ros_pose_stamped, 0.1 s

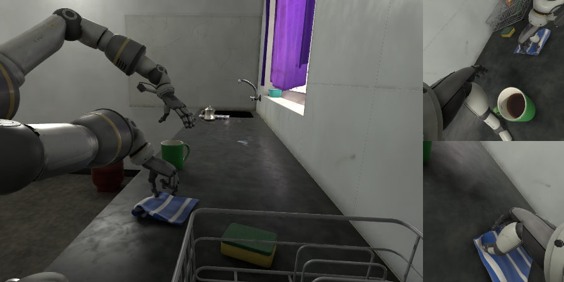R 638 251 835, 2 0 -100, 96 28 2, 19, tips 12 18 104, 12 62 105, 5 36 62, -8 34 56, -18 33 50. L 611 487 974, -1 -1 -100, -82 57 0, 81, tips 12 31 89, 18 -110 90, 3 -111 91, -11 -111 88, -26 -104 71. Camera 799 -380 1141, -6 97 -24, 100 7 2
right_pose: {position: {x: 0.6377, y: 0.2506, z: 0.8350}, orientation: {x: 0.598, y: 0.801, z: 0.007, w: 0.007}}
right_gripper: {position: 0.0188}
right_thumb: {thumb_x: 0.0124, thumb_y: 0.0177, thumb_z: 0.1041}
right_index: {index_x: 0.0124, index_y: 0.0617, index_z: 0.1051}
right_middle: {middle_x: 0.0054, middle_y: 0.0365, middle_z: 0.0625}
right_ring: {ring_x: -0.0084, ring_y: 0.0339, ring_z: 0.0558}
right_little: {little_x: -0.0179, little_y: 0.0329, little_z: 0.0502}
left_pose: {position: {x: 0.6111, y: 0.4872, z: 0.9742}, orientation: {x: 0.462, y: -0.887, z: 0.001, w: 0.004}}
left_gripper: {position: 0.0806}
left_thumb: {thumb_x: 0.0123, thumb_y: 0.0308, thumb_z: 0.0888}
left_index: {index_x: 0.0179, index_y: -0.1102, index_z: 0.0901}
left_middle: {middle_x: 0.0033, middle_y: -0.1109, middle_z: 0.0912}
left_ring: {ring_x: -0.0106, ring_y: -0.1112, ring_z: 0.0877}
left_little: {little_x: -0.0255, little_y: -0.1043, little_z: 0.0709}

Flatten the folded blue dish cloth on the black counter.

right_pose: {position: {x: 0.6382, y: 0.2512, z: 0.8320}, orientation: {x: 0.598, y: 0.801, z: 0.000, w: 0.000}}
right_gripper: {position: 0.0191}
right_thumb: {thumb_x: 0.0124, thumb_y: 0.0175, thumb_z: 0.1042}
right_index: {index_x: 0.0123, index_y: 0.0617, index_z: 0.1050}
right_middle: {middle_x: 0.0053, middle_y: 0.0365, middle_z: 0.0628}
right_ring: {ring_x: -0.0084, ring_y: 0.0339, ring_z: 0.0561}
right_little: {little_x: -0.0182, little_y: 0.0329, little_z: 0.0495}
left_pose: {position: {x: 0.6113, y: 0.4872, z: 0.9741}, orientation: {x: 0.462, y: -0.887, z: 0.001, w: 0.004}}
left_thumb: {thumb_x: 0.0122, thumb_y: 0.0310, thumb_z: 0.0886}
left_index: {index_x: 0.0180, index_y: -0.1103, index_z: 0.0899}
left_middle: {middle_x: 0.0033, middle_y: -0.1111, middle_z: 0.0911}
left_ring: {ring_x: -0.0101, ring_y: -0.1114, ring_z: 0.0878}
left_little: {little_x: -0.0255, little_y: -0.1059, little_z: 0.0698}
